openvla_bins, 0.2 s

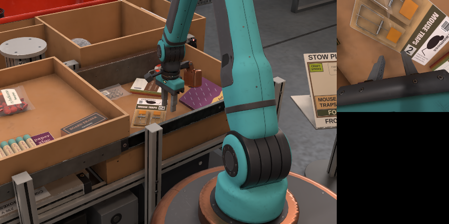R 2 -24 1703, -3 86 52, -62 -42 66, 40. Base. Camera 891, 3 -86 -52

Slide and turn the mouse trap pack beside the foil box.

127 133 131 128 126 127 92 128 128 128
